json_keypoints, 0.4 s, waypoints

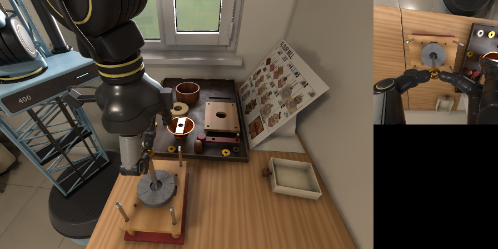R 698 1 1078, -3 4 -100, -53 85 5, 16, tips 0 -23 158, 30 100 173, 0 17 161, -30 100 174. Camera 912 -141 1364, -46 60 -66, 81 59 -3
{"arm": {"points": [700.9, -3.9, 1197.9, 707.4, -14.4, 1077.2, 688.2, 16.2, 1078.9], "thumb": [0.0, -22.9, 158.0], "index": [30.3, 100.2, 173.4], "middle": [0.0, 16.5, 160.7], "ring": [-30.3, 100.0, 173.8]}}

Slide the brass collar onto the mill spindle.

{"arm": {"points": [700.0, -3.6, 1188.0, 702.7, -8.0, 1067.6, 691.4, 10.3, 1068.7], "thumb": [0.0, -19.4, 156.8], "index": [30.3, 101.0, 173.5], "middle": [0.0, 10.9, 157.9], "ring": [-30.3, 99.7, 174.0]}}
